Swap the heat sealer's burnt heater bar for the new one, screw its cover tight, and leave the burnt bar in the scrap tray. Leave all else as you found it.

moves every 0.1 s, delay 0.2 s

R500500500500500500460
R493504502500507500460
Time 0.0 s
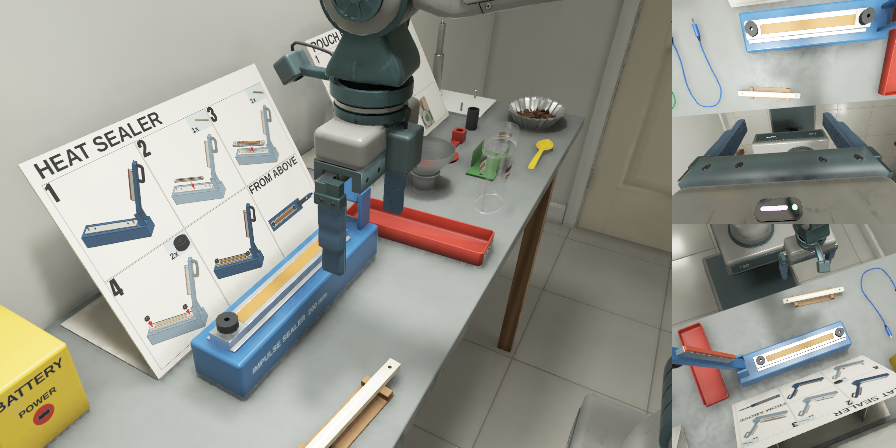C535 R507580358500600500552500586110e587509324

R483511504500518500460
R473517507500528500474
R469518508500532500500
R468518508500533500500
R467519508500533500500
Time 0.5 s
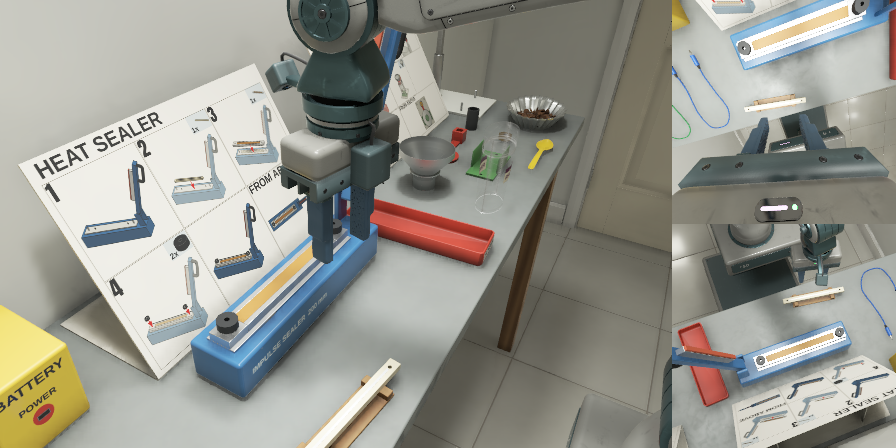C535 R500585360501600500573500568044e581509327

R467521507500533501500
R467522506500533501500
R468523505500533501500
R468522506500533500500
R469520506500532500500
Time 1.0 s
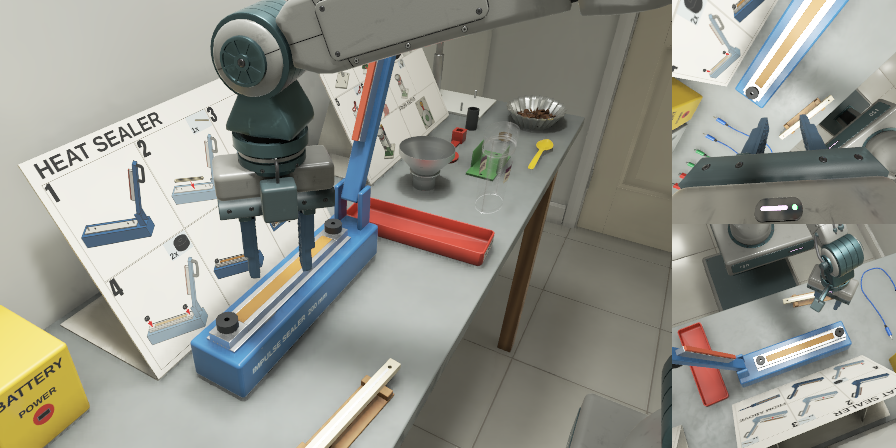C535 R483595364500600499599500517044e565513334

R471517505501529500500
R477513503501522501500
R484509503500516501500
R492505503500509501500
R497502501500504500500
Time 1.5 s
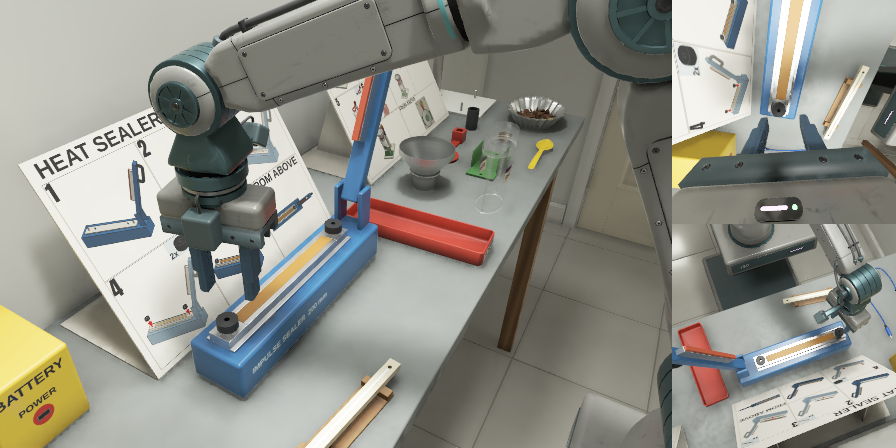C535 R469604366500600500595500469044e549519339

hold
hold
hold
R500501500500507500496
R500503500500514500500
R500504500500518500500
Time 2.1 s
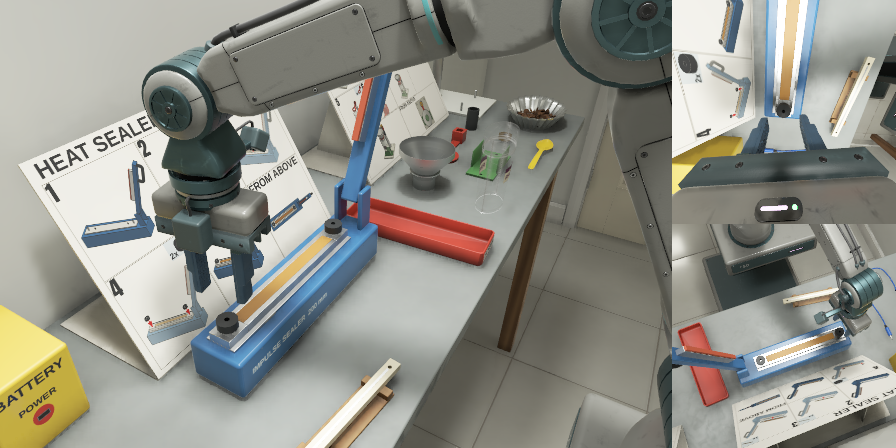C535 R468605367500600500593500464044e547520339

R500504500500519500500
R500504500500519500500
R500504500500518500500
R500504500500518500500
R501504500500519500500
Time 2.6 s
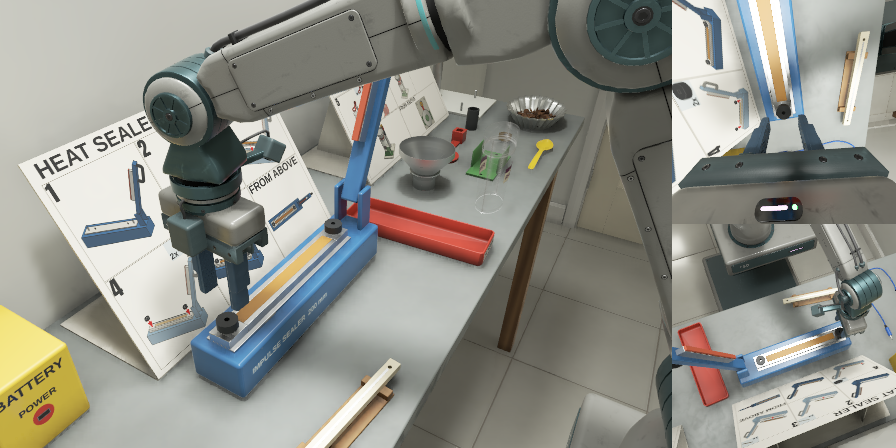C535 R468607367500600500579500439040e546520338

R500504500500519500500
R500504499500518500500
R500504500500518500500
R500505500500518500500
R500505500500519500500
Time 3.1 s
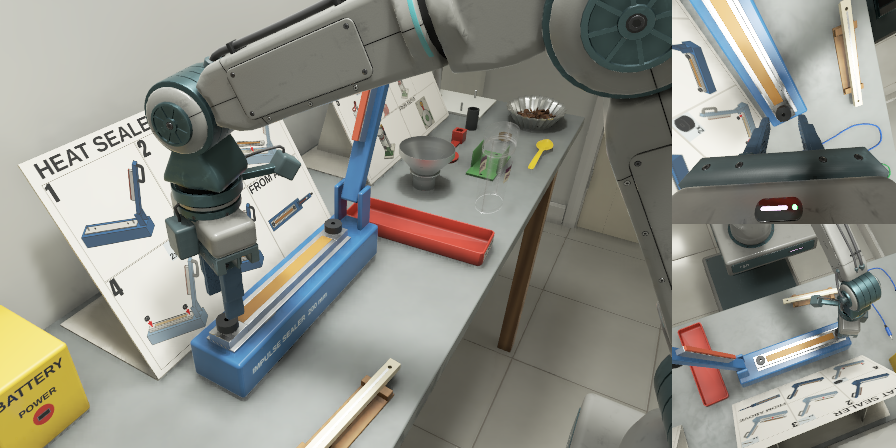C535 R468609367500600500555500417040e545520337

R500504500500519500500
R500504500500518500500
R500504500500517500503
R500509499500511500500
R500512500501505500495
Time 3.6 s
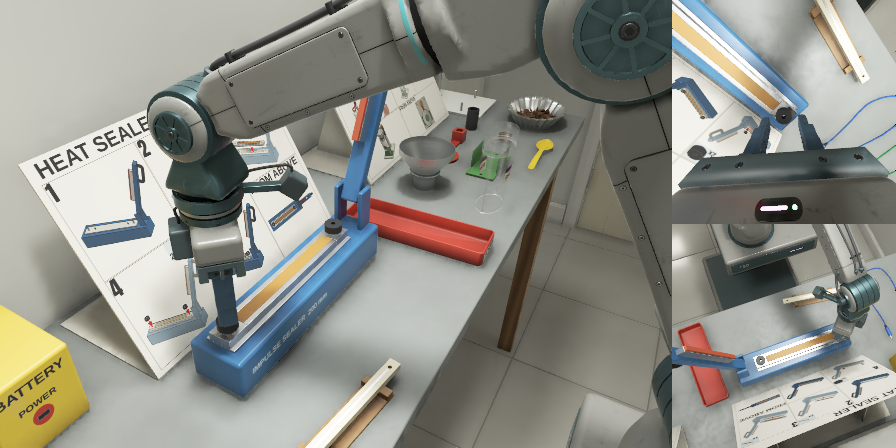C535 R468611366500600500525500403040e544521335

R500515500
R500513499
R500508499
R500503499500496500478
R500500500500477500500
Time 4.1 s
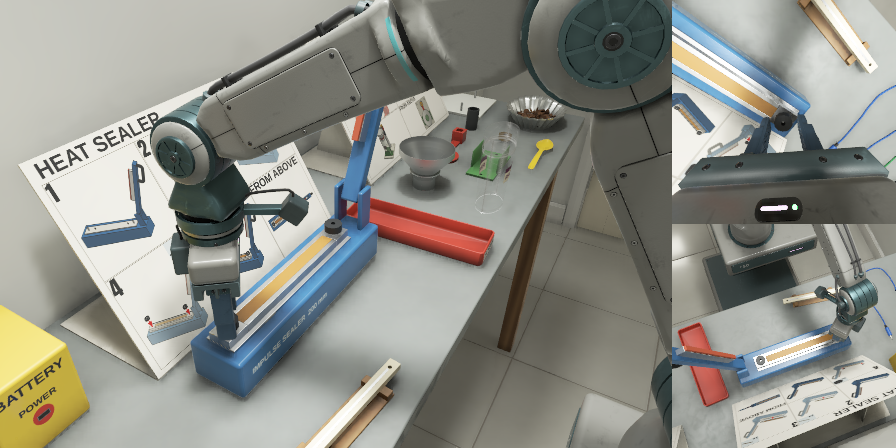C535 R468617366500600500515500401038e542522335

R501501498499455500500
R501501499499443500500
R501501499499440500500
R501501498500439500500
R501501498500439499500
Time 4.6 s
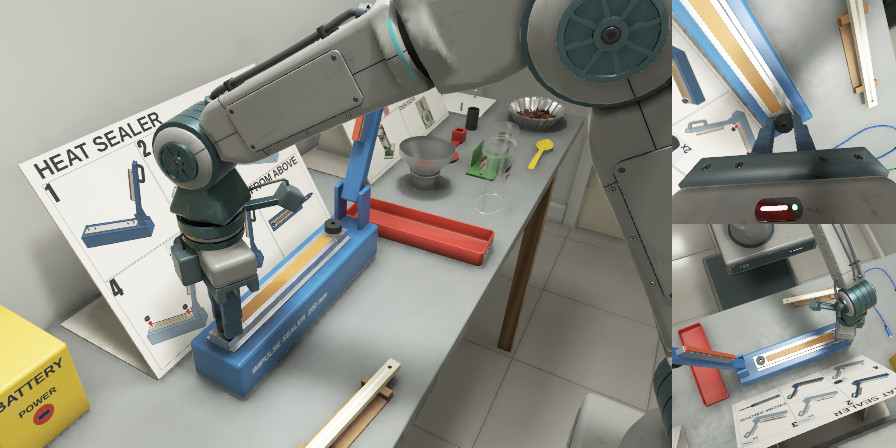C535 R468617367499600500552501415026e543522338

R501501498500439499500
R501501498500439499500
R501501498499439499500e504501515
R501501498499439499500
R501501498500439499500
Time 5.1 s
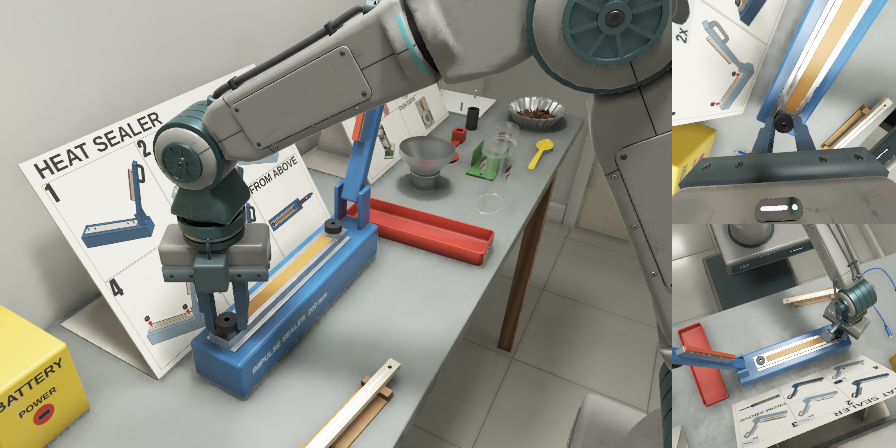C535 R468617367499600500599501512026e545522343

R501501498500443499500
R501501498500463499500
R501501498500488499514
R501501498500520499509
R501500499500544499500
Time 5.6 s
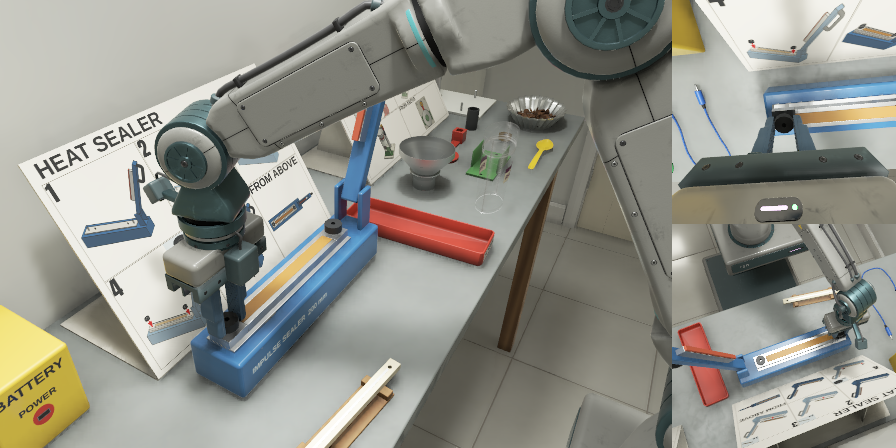C535 R467617366499600500549501587026e546522348

R500499500500557500500
R500499500500559500500
R500500500500560500500
R500500500500560500500
R500500501500560500500
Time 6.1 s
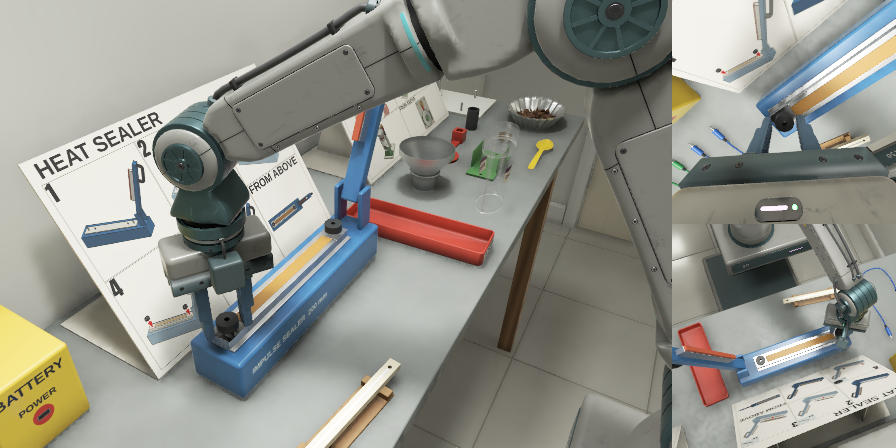C535 R468617366500600500593500536035e545522344

R500500501500559500500
R500500500500559500500
R500500500500560500500
R500500500500560500500e498501493
R500500500500556500500
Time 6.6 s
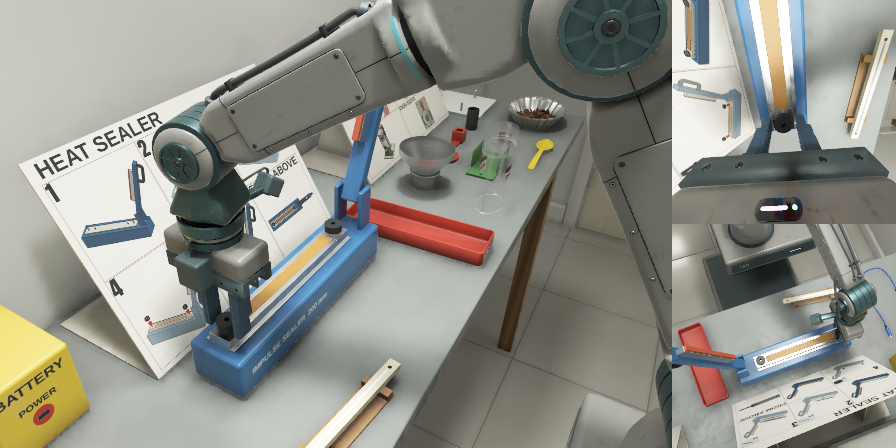C535 R468617366500600500578500438035e543522339

R500499501500536500500
R500499500500515500500
hold
hold
hold
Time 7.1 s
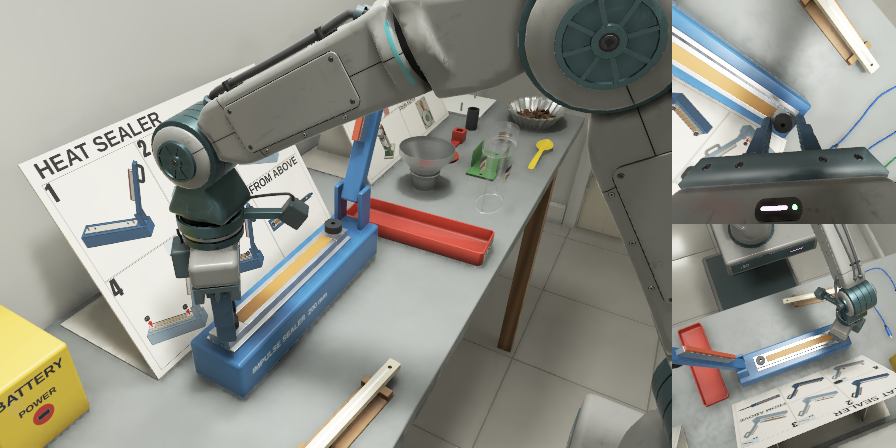C535 R468617366499600500515500401035e542522336

R500500500500477500481
R500500500500454500500
R500499500500441500500
R501499499500440500500
R500499499500440500500
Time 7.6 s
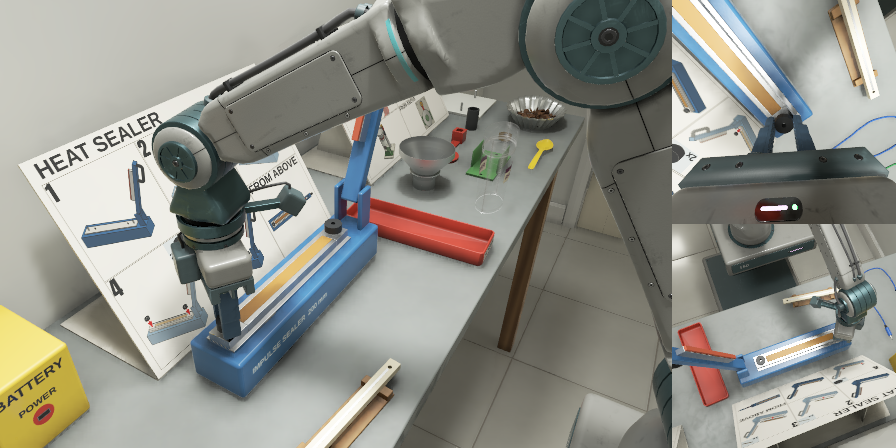C535 R468617367500600500552500415026e542522337

R500499499500440500500
R501499499500440500500
R501499499500440500500
R501499498500440500500
R501499498500440500500
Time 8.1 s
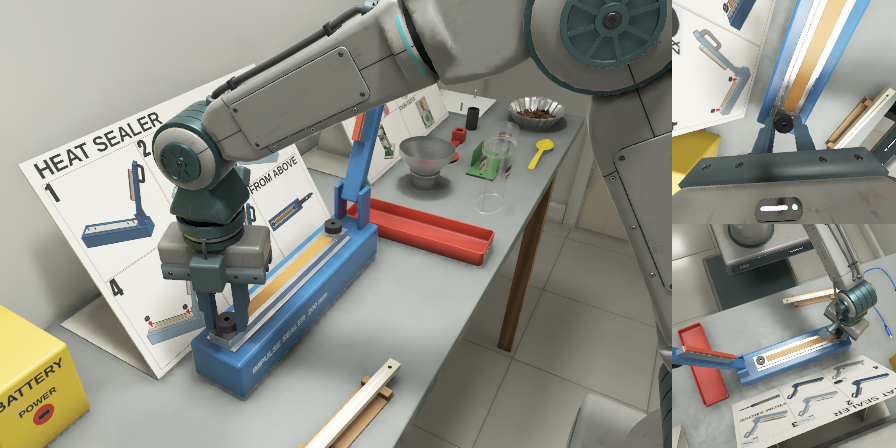C535 R468617367500600500600500503026e544522342

R501499498500440500500
R501500498500444499500
R501500498500463499500
R501500498500488499514
R501500498500520499509
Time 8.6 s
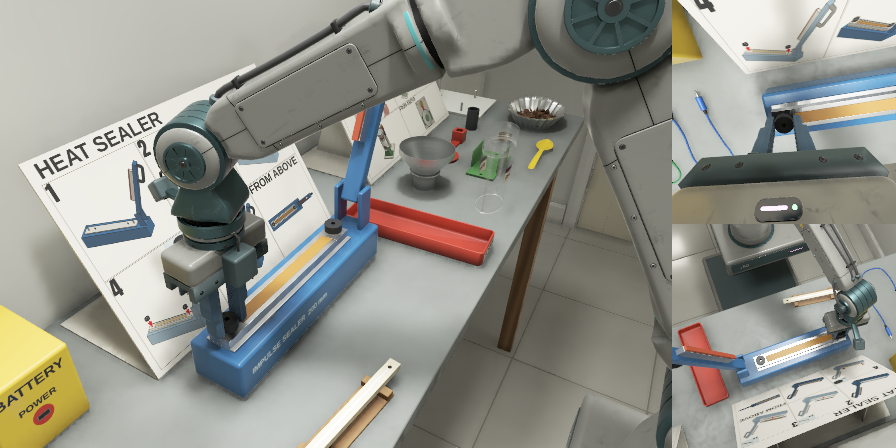C535 R467617366500600500552500586026e546522347

R500499499500545500500e498499495
R500499501500558500500
R500500501500560500500
R500500500500560500500
R500499500500560500500
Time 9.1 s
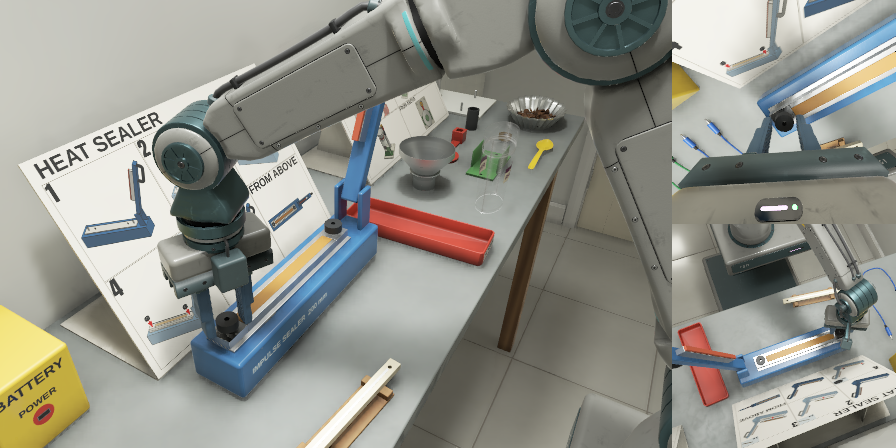C535 R468617366500600499589500546035e546522346

R500499501500560500500
R500500500500560500500
R500500500500559500500
R500500500500559500500
R500500500500560500500
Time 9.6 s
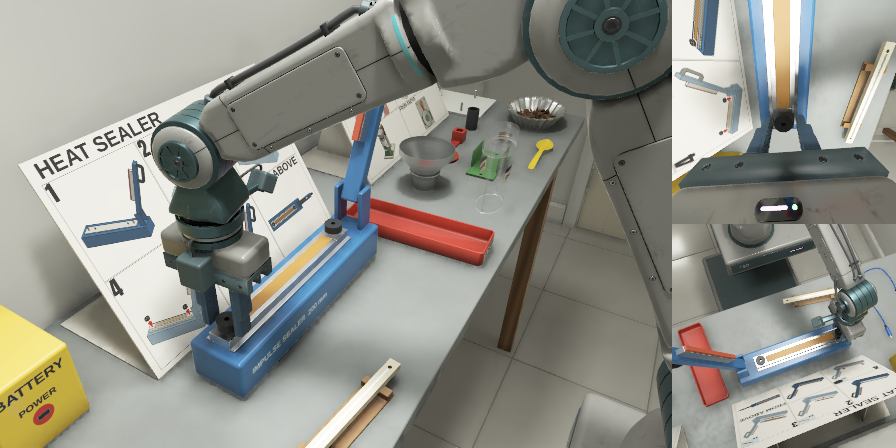C535 R468617366500600500584500446035e543522340

R500501499500556500500
R501500499500536500500
R500500500500511500481
R500500500500480500500
R500500498500455500500
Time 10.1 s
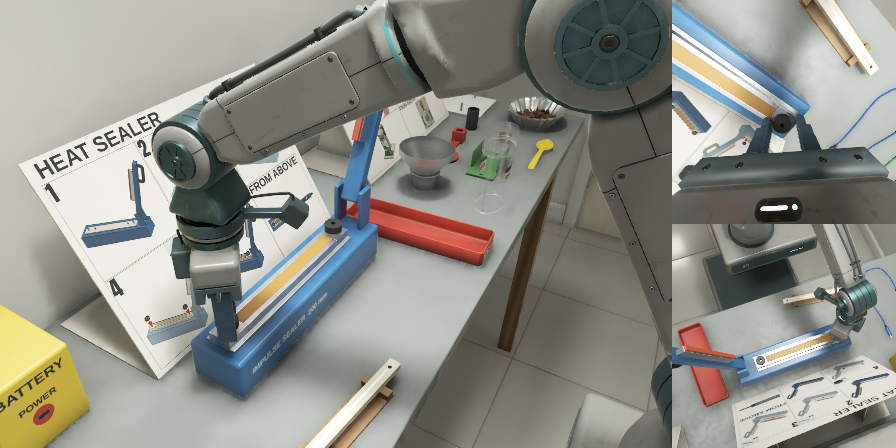C535 R468617366500600500516500401034e542522335

R500500498500442500500
R500500499500439500500
R501500499500439500500
R501500499500439500500
R501500498500439500500e506500514
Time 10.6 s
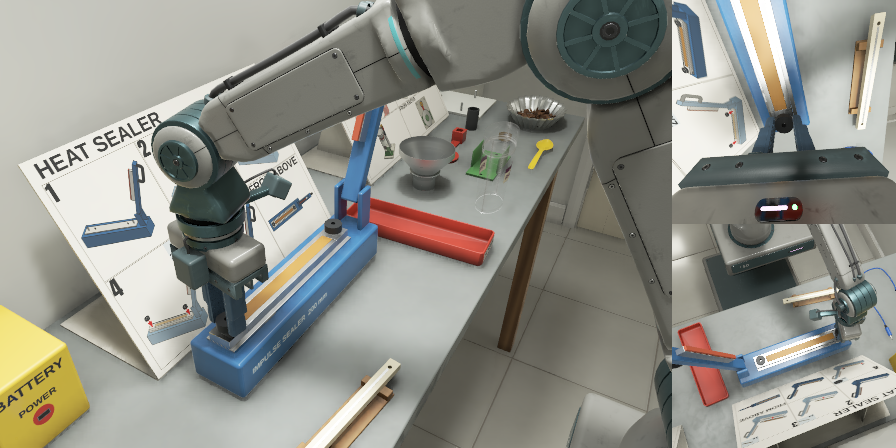C535 R468617367500600500582500443025e543522339

R501500498500439500500
R501500498499439500500
R501500498499439500500
R501500498499439499500
R501500498499443499500
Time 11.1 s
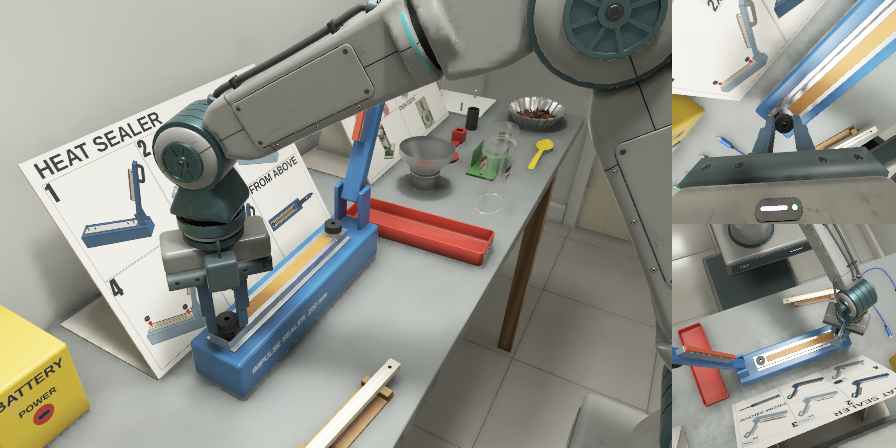C535 R467617367500600500591500542025e545522344

R501500498500462500500
R501500498500487500514
R502500498500519500510
R501500499500544500500
R500500500500557500500
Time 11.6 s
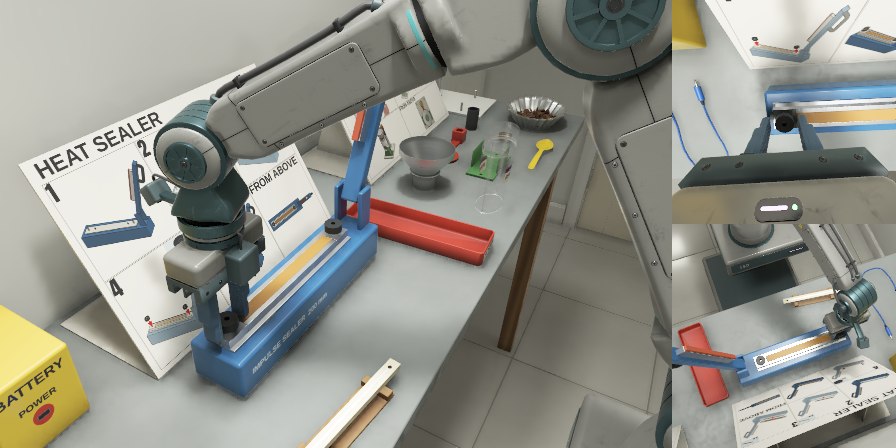C535 R468617366500600500551500586039e546522348

R500500500499559500500
R500500501499559500500
R500500501500560500500
R500500501500560500500
R500500500500560500500
